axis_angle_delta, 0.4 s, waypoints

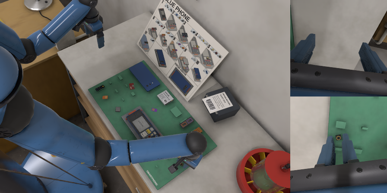R 478 -460 37, 0 0 -100, -27 96 0, 19. L 520 216 132, 1 0 -100, 0 100 0, 94. Base. Camera 125 -563 1069, 35 36 -86, 78 -63 6

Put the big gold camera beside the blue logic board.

right position: 0.1 0.0 -1.5; rotation: -0.55 0.07 -0.83 0.1
left position: 0.0 0.0 0.0
base: 0.0 0.0 0.0
